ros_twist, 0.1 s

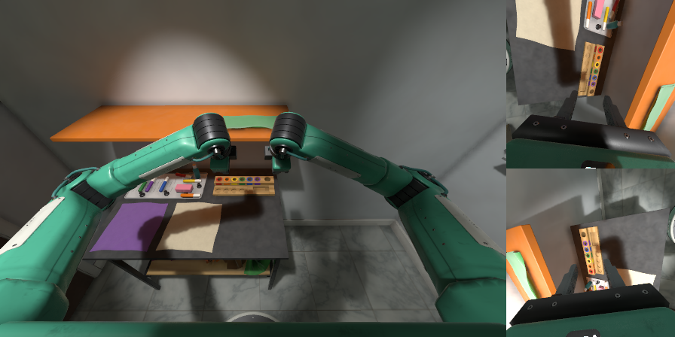R 573 -77 388, 50 0 -87, -87 -1 -50, 50. L 574 94 387, 50 0 -86, 86 0 50, 50. Base. Head 0 43. Camera 139 0 770, 73 0 -68, 0 -100 0

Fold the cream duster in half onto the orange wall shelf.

right_twist: {linear: {x: -0.022, y: 0.001, z: -0.201}, angular: {x: 0.00, y: 0.43, z: 0.00}}
right_gripper: {position: 0.050}
left_twist: {linear: {x: -0.014, y: 0.001, z: -0.197}, angular: {x: 0.00, y: 0.47, z: 0.00}}
left_gripper: {position: 0.050}
cmd_vel: {linear: {x: 0.000, y: 0.000}, angular: {z: 0.00}}
head: {pan: 0.00, tilt: 0.00}
